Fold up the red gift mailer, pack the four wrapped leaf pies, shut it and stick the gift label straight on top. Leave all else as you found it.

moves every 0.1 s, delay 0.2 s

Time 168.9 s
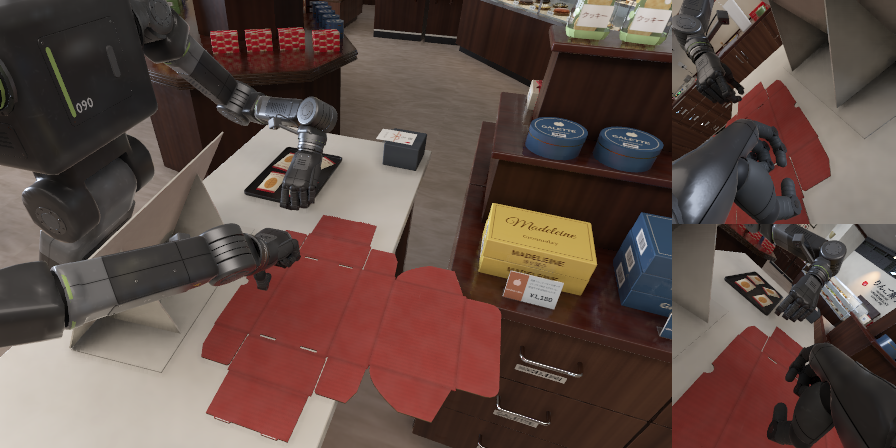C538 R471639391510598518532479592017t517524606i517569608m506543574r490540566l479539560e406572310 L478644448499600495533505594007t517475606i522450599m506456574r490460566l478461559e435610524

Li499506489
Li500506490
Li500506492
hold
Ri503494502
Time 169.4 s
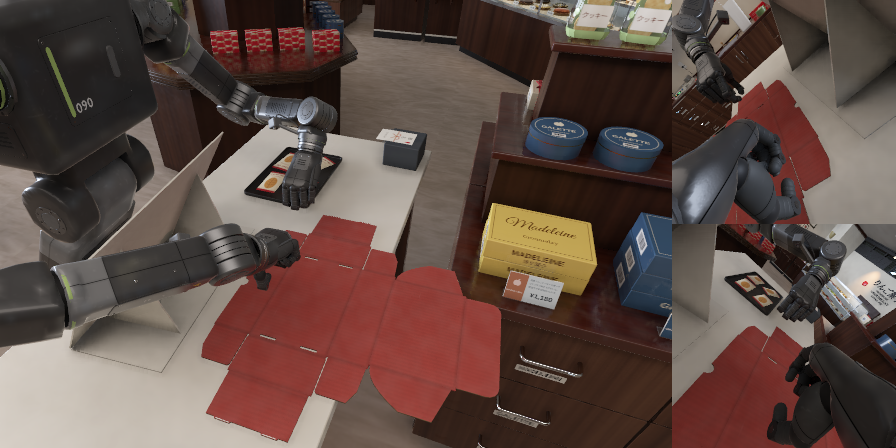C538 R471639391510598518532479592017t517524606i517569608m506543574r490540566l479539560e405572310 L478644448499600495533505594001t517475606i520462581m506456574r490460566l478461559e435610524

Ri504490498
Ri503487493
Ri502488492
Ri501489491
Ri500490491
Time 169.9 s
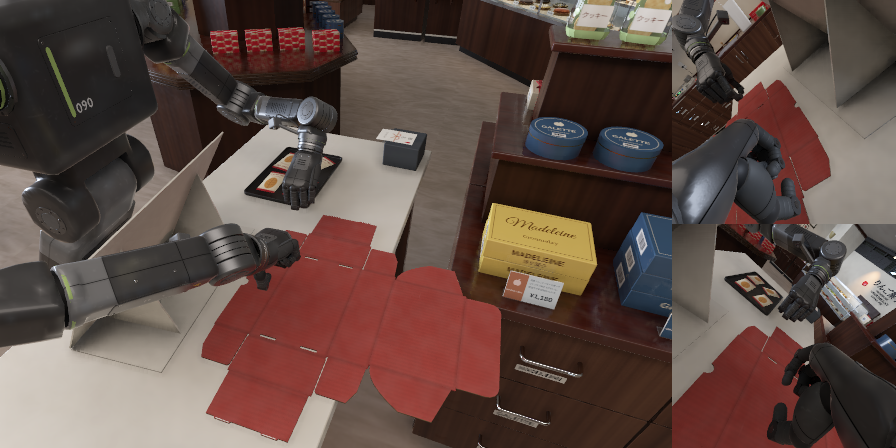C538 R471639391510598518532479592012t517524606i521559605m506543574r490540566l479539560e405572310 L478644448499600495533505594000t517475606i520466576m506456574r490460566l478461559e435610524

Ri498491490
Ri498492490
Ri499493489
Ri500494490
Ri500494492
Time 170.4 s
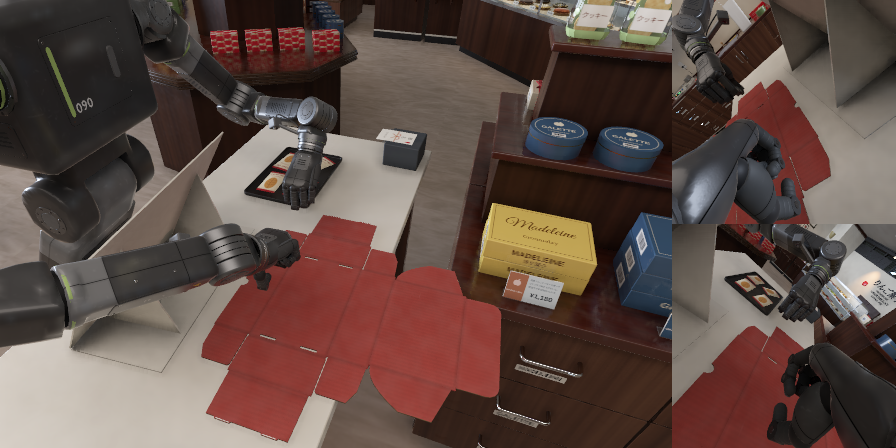C538 R471639391510598518532479592004t517524606i520543589m506543574r490540566l479539560e405572310 L478644448499600495533505594000t517475606i520466576m506456574r490460566l478461559e435610524

Ri500495494
hold
hold
Le506492508
Le512482517
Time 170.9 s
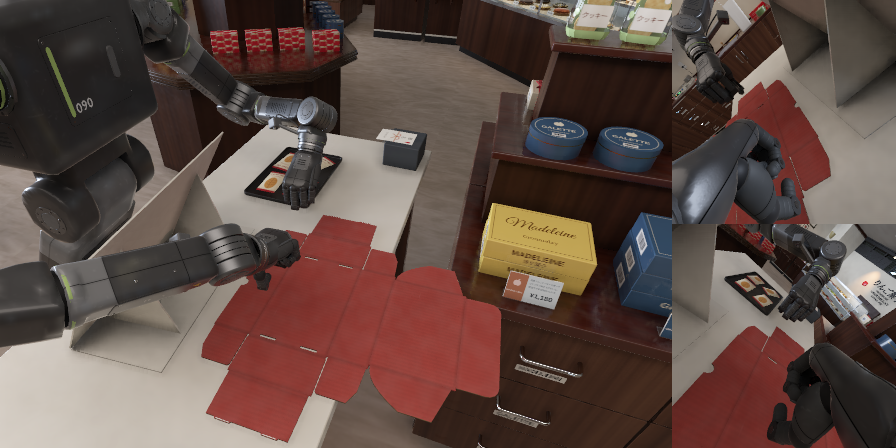C538 R471639391510598518532479592000t517524606i520534577m506543574r490540566l479539560e405572310 L478644448499600495533505594000t517475606i520466576m506456574r490460566l478461559e435610524

Le515476520
R499499500 Le515474518
Le515474515
Le515475513
Le514476511
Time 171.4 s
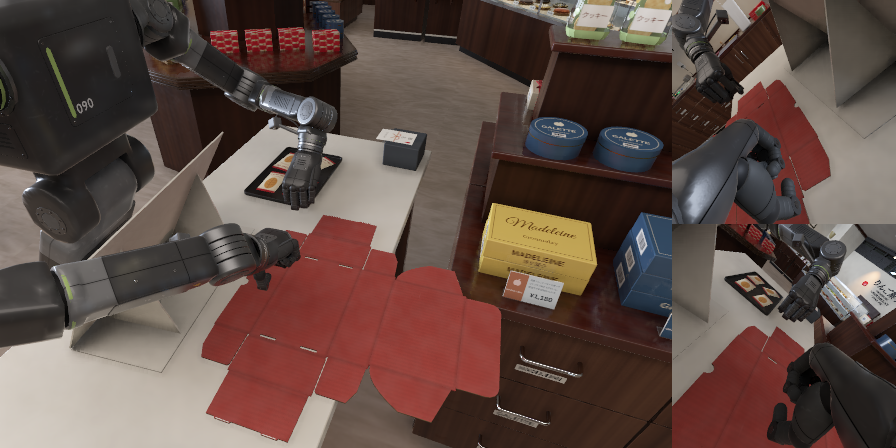C538 R471639391510598518532479592000t517524606i520534576m506543574r490540566l479539560e405572310 L478644448499600495533505594000t517475606i520466576m506456574r490460566l478461559e441601531

Le514476509
Le511480507
hold
hold
hold
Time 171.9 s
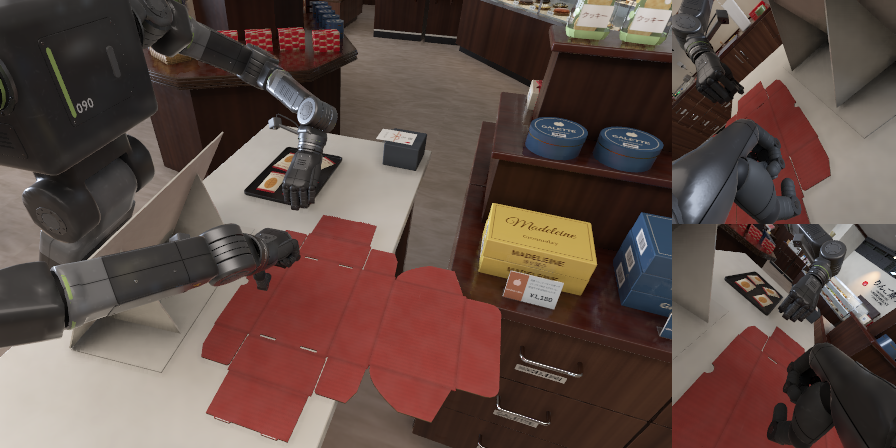C538 R471639391510598518532479592000t517524606i520534576m506543574r490540566l479539560e405572310 L478644448499600495533505594000t517475606i520466576m506456574r490460566l478461559e449588536

R491513503
R484527507
R480534509500499500500
R481533509e498515506
R481532509
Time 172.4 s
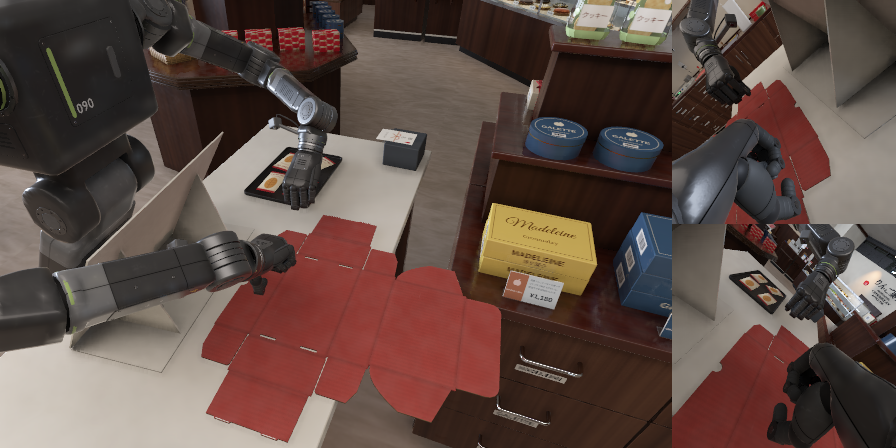C538 R467647393510598518532479592000t517524606i520534576m506543574r490540566l479539560e404577311 L478644448499600495533505594000t517475606i520466576m506456574r490460566l478461559e449588536

R482530507 L499502500
R487526504 L498516502
R495520501 L497532503500499500500
R500517501 L497540504
R500515501 L498539503
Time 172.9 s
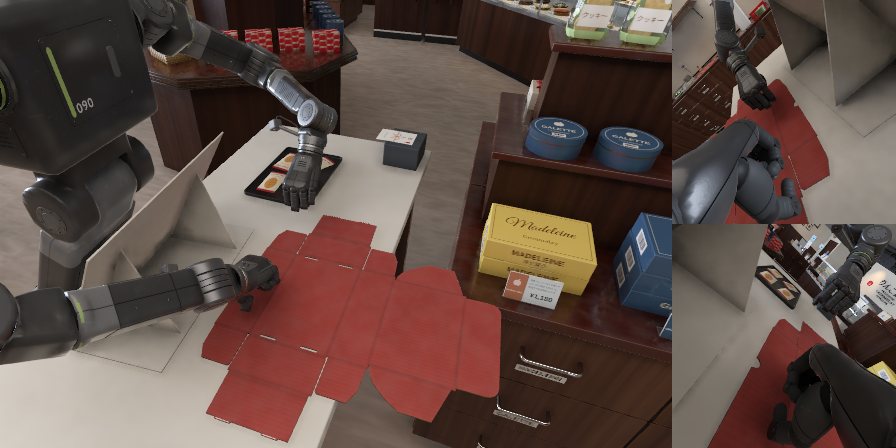C538 R459662396510598518532479593000t517524606i520534576m506543574r490540566l479539560e402584314 L478647448499600495533505594000t517475606i520466576m506456574r490460566l478461559e448589536

R499515500 L499531500
L499523498
L501512496
L501504496
L501499495
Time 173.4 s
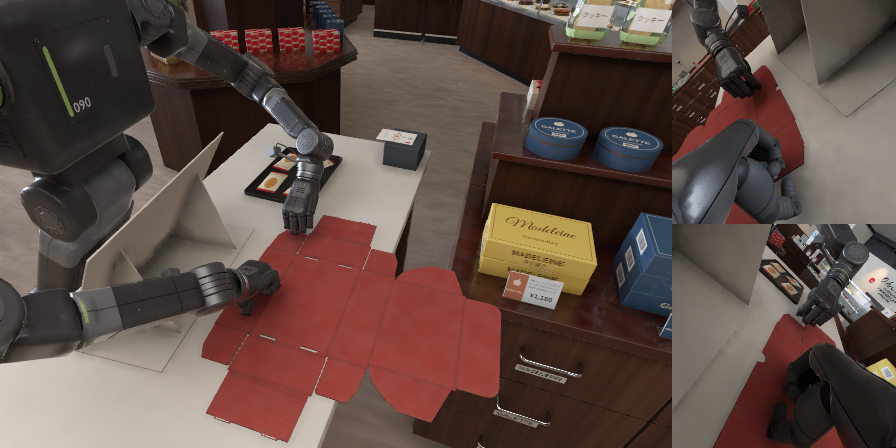C538 R460664396510598516532482593000t517525605i520534576m506543574r490540566l479539560e404585315 L476665449499600495532505594000t517475606i520466576m506456574r490460566l478461559e445596533

L499499494
L499500493
L500500493
L500499493e503499499
L500499494
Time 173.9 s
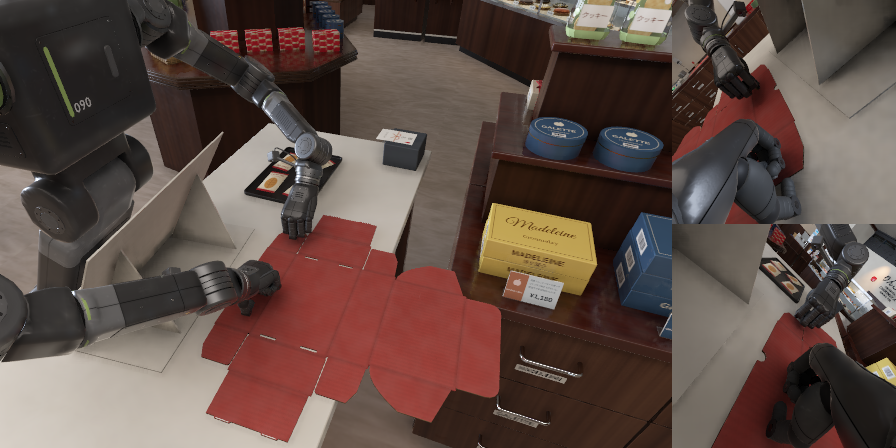C538 R460664396510598515532482593000t518525605i520534576m506543574r490540566l479539560e404584315 L475666447499600495532505595000t517475606i520466576m506456574r490460566l478461559e446597531

L499500495i499500500
L499500495
hold
hold
L500500495
L499500494
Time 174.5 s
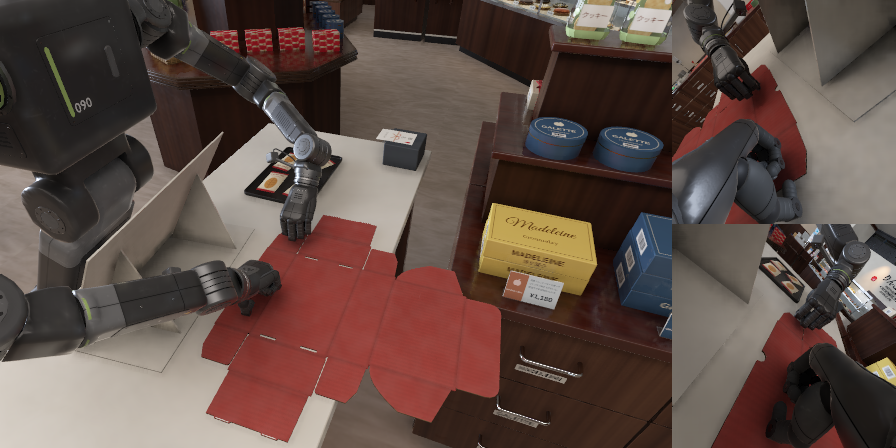C538 R460664396510598515533483593000t518525605i520534576m506543574r490540566l479539560e404584315 L475665446499600495532505595001t518478607i519466576m506456574r490460566l478461559e446597531

Lt499498499
L499501494499500501500
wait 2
L499500495
L499499495
L500497495
L500494495
L500492495498500501500
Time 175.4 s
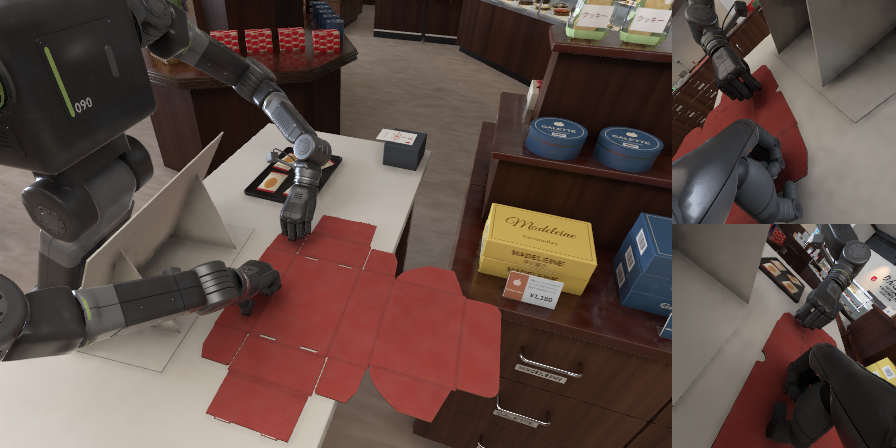C538 R460664396510598515533483593000t518525605i520534576m506543574r490540566l479539560e404584315 L475665445499600495532505595002t518479608i519466576m506456574r490460566l478461559e447597531

L499490494496500501500
L499488493494500502500
L498484492493500503500
L498483490491501503500
L497483489489501504500
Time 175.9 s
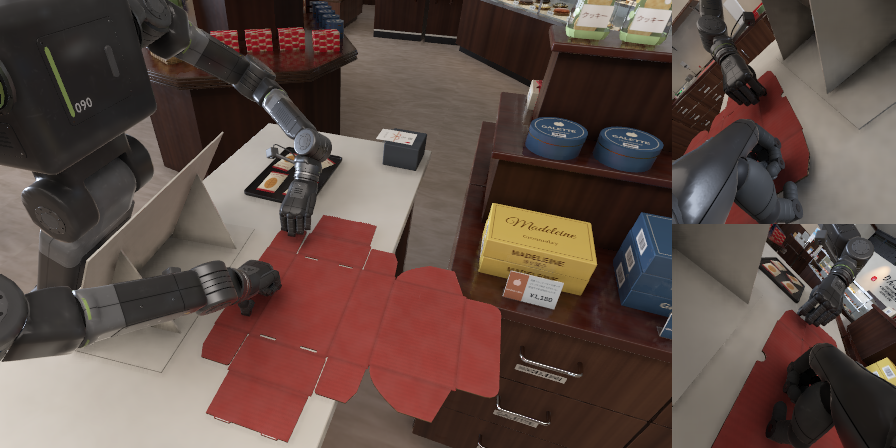C538 R460664396510598515533483593000t518525605i520534576m506543574r490540566l479539560e404584315 L475661445497599490531510594003t518479609i519466576m506456574r490460566l478461559e446596532

L496484487489500504500
L496485485490500504500
L495488483491501504500
L495491481493501503500
L493497475500500500500
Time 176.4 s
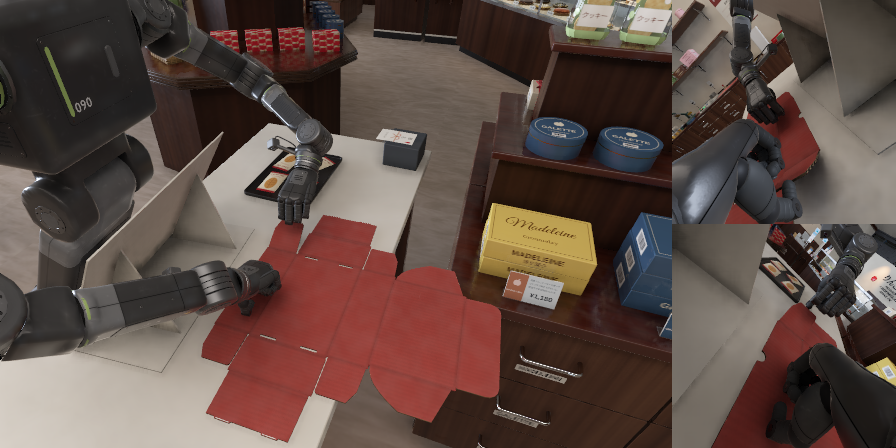C538 R460664396510598515533483593000t518525605i520534576m506543574r490540566l479539560e404584315 L473651441492596474530527591001t518477606i519466576m506456574r490460566l478461559e444596534

L491504470507500498500
L489513464507500499500
L489523463504500500500
L491530466503500499500e505516472
L494534475504500499500i500501500
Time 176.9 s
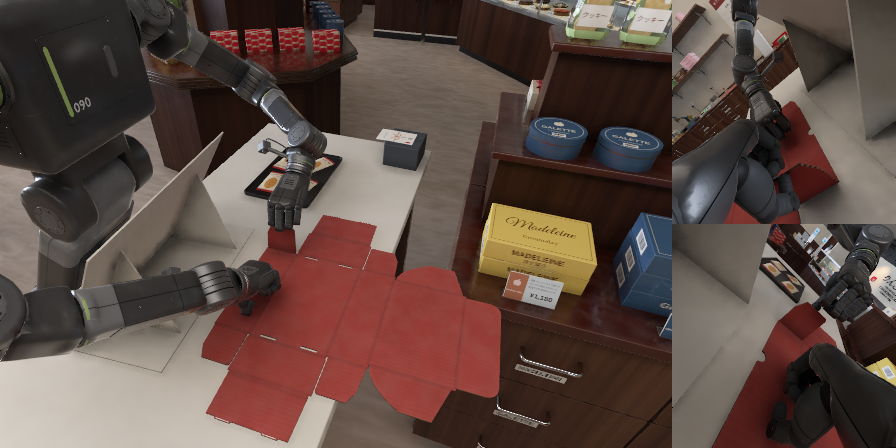C538 R460664396510598515533482593000t518525605i520534576m506543574r490540566l479539560e404584315 L469650428492597476531525592000t517473604i519466576m506456574r490460566l478461559e447599527

R497513502 L497530485502500499500
L500522494
L501511499
hold
hold
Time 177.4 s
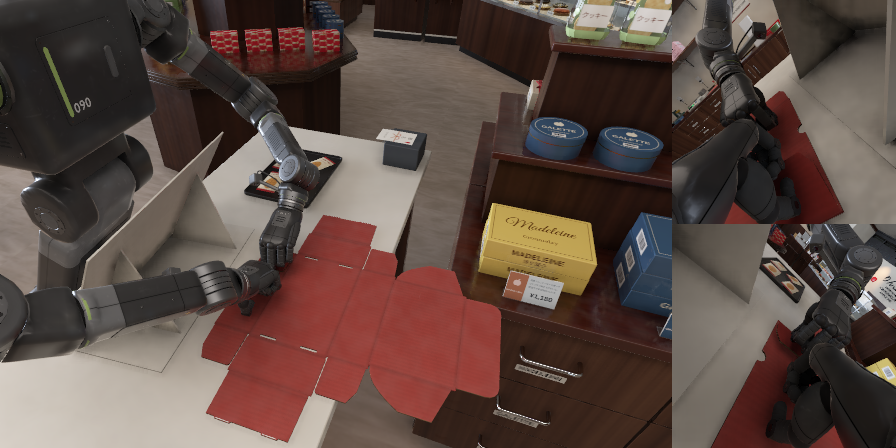C538 R460664396510598515532482593000t518525605i520534576m506543574r490540566l479539560e404584315 L466663417494598480531521593000t517475604i519467576m506456574r490460566l478461559e448605516

hold
R497501502
R497489502e495497495
R499477502e496490492
R498472498e496485490
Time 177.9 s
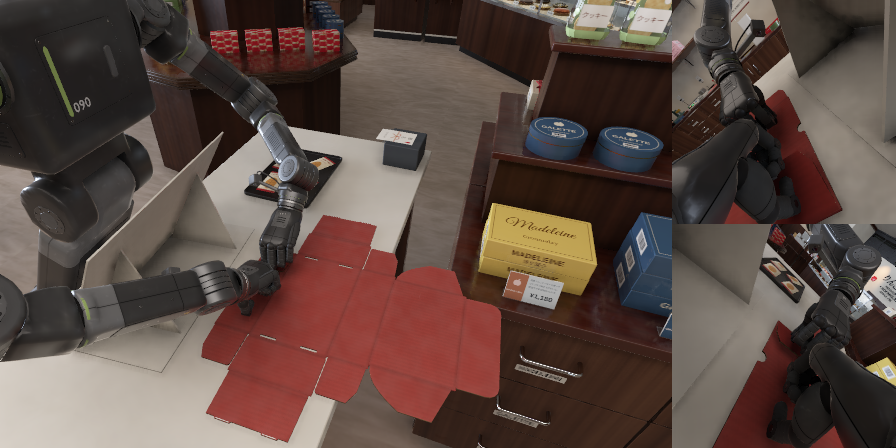C538 R459664396510598515532483593000t517525605i520534576m506543574r490540566l479539560e404584315 L466663417494598480531521593000t517474603i519467576m506456574r490460566l478461559e448606516

R493484483500499501500e488487487
R488498466497499502500
R486506457496500502500
R485507455495500501500
R486508456495500502500
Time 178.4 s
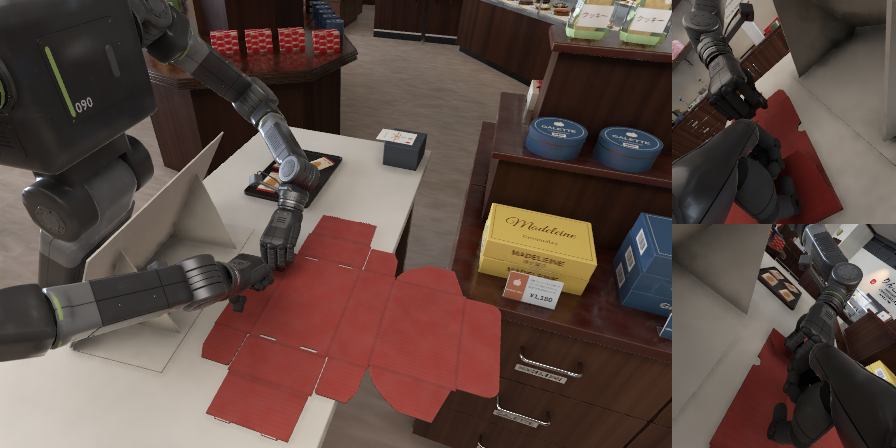C538 R456656390509598516531482593000t517524606i520534576m506543574r490540566l479539560e399578309 L466663417494598480531520593000t518474603i519467576m506456574r490460566l478461559e448605516

R487508457495500502500
R487508458495500502500e480491490
R488508461495500502500e484491492
R493512477
R499515494
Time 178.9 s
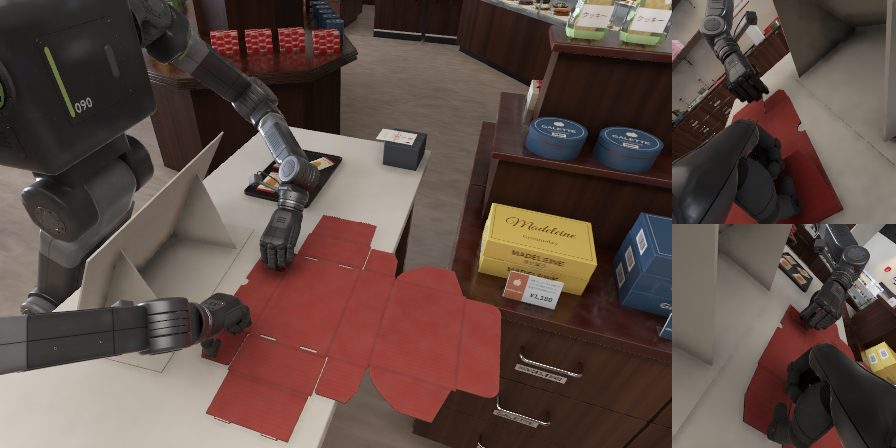C538 R448660366506600507532492594000t517524606i520534576m506543574r490540566l479539560e385574303 L466663417494598480531520593000t518474603i519467576m506456574r490460566l478461559e448605517

R502511502
R503504503
R503500503
R503500504
R503500505
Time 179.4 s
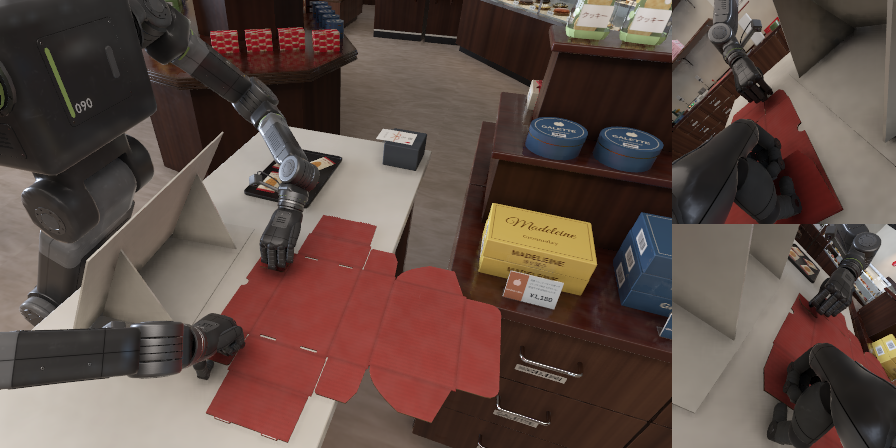C538 R446666361505600504532494595000t517524606i520534576m506543574r490540566l479539560e384576303 L466663417494598480531520593000t518474603i519467576m506456574r490460566l478461559e448606517

R503499506
R503499507500500500500t500501500
R503499508
R503500507
hold
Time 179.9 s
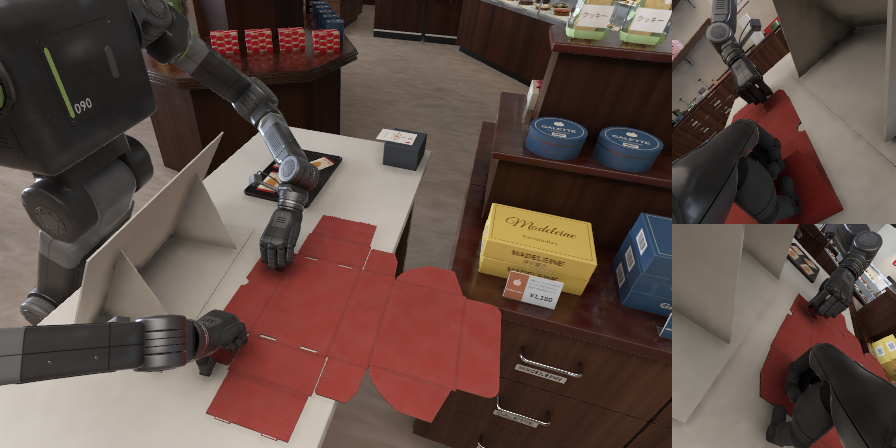C538 R447665363505600504532495595002t517522607i520534576m506543574r490540566l479539560e386576303 L466663417495598481531520593000t518474603i519467576m506456574r490460566l478461559e448605517

hold
R502501505
R501500504
R501498504
R501495504
R502492504502500499500
R502490505504500499500
R502487506506500498500
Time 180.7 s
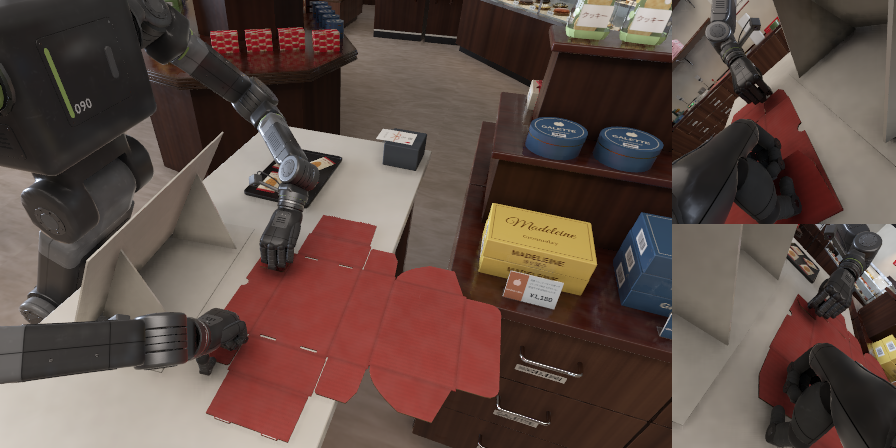C538 R447664363505600504532495595002t517521608i520534576m506543574r490540566l479539560e386575303 L466663417495598481531520593000t518474603i519467576m506456574r490460566l478461559e448606517

R502484507507500498500
R503483509509499498500
R504483511511499497500
R505484514512500497500
R505486516511500497500
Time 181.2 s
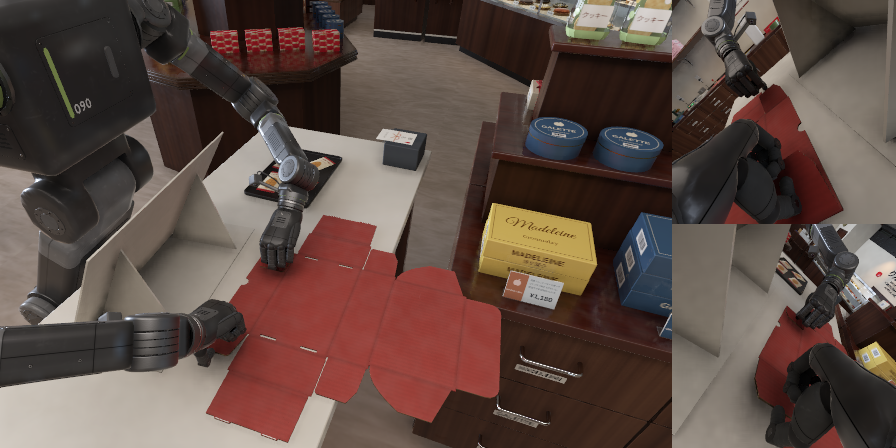C538 R447658364508599513532485593003t517521608i520534576m506543574r490540566l479539560e381575302 L466663417495598481531520593000t518474603i519467576m506456574r490460566l478461559e448605517

R506488518509499497500
R508491520507499498500e506505503
R509498525500500501500e518501504 L500508499
R511505530494500503500e530498506
R512513535494499502500e536503511
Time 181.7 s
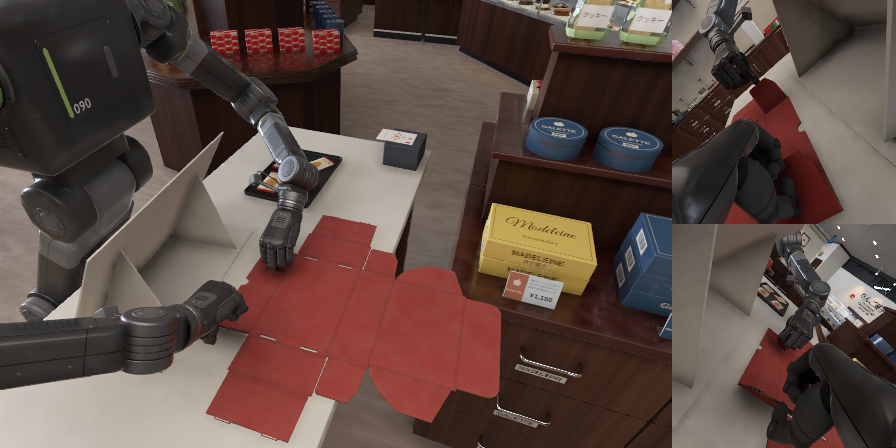C538 R450649371514595529530468590000t517525604i520534576m506543574r490540566l479539560e379576302 L466663417495598480531520593000t517474603i519467576m506456574r490460566l478461559e448606517

R513523536496499502500
R512527533497500501500
R508534524496501501500i499499500
R504529513
R501522504
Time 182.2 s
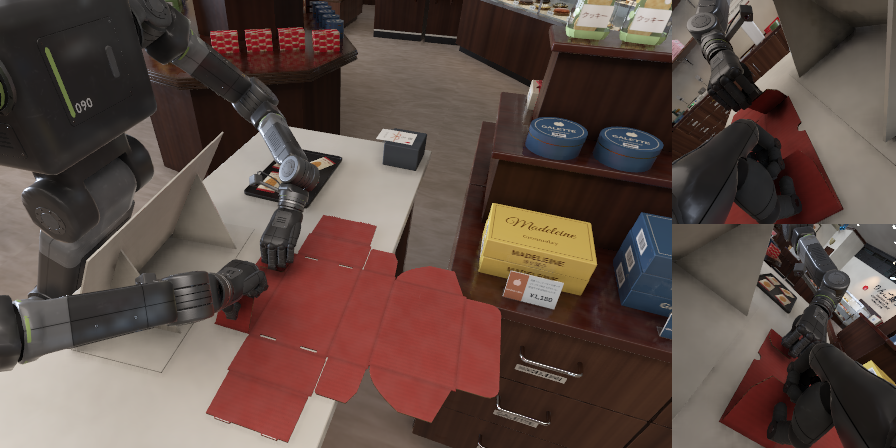C538 R456656388510597520531477592000t517524606i520534576m506543574r490540566l479539560e396579308 L466663417494598480531520593000t518474603i519467576m506456574r490460566l478461559e448606516

R500512500500500500500
R499509500
Ri501500500
hold
L499505498
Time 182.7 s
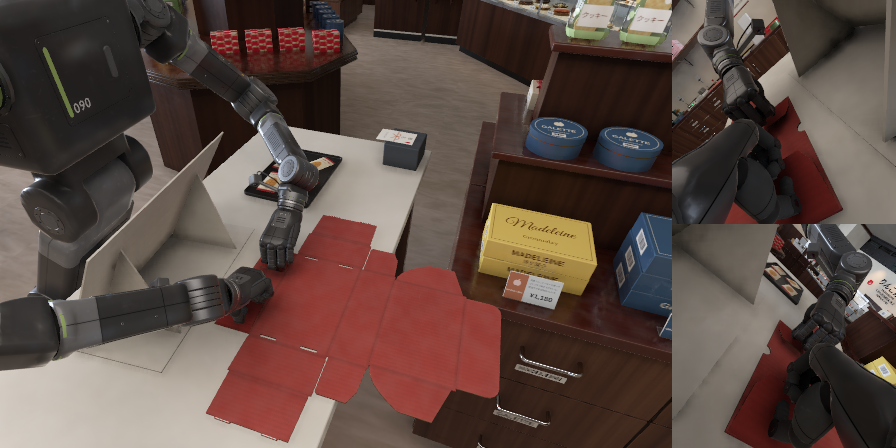C538 R457664391510598518532480593000t516526603i519533576m506543574r490540566l479539560e400583312 L466663417495598480531520593000t517474603i519467576m506456574r490460566l478461559e448606516

L499491498
L499475498
L500462499
L500460501
L501460501
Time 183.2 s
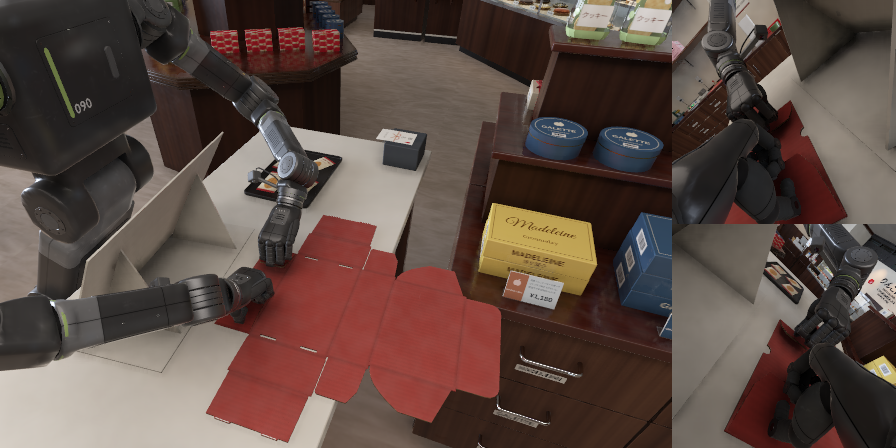C538 R457664391510598517532480593000t517527603i520533576m506543574r490540566l479539560e400582312 L465659417494598480531521593000t517476606i519467576m506456574r490460566l478461559e449604517

L506463501
L524478496497504501500
L544494491493508501500
L554503487491508501500
L554506485491507500500
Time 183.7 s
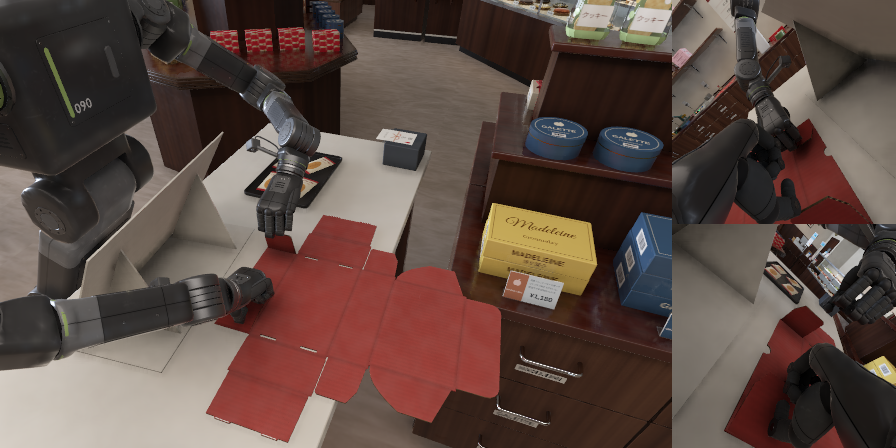C538 R457664391510598517532481593000t517527603i520533576m506543574r490540566l479539560e400582312 L469640417494597478533523592000t517476606i519467576m506456574r490460566l478461559e454599519

L552509484492505498500
L552512482493502495500
L549517480495498492500
L545522479498494490500e510495462
L534525480501491488500e504498474
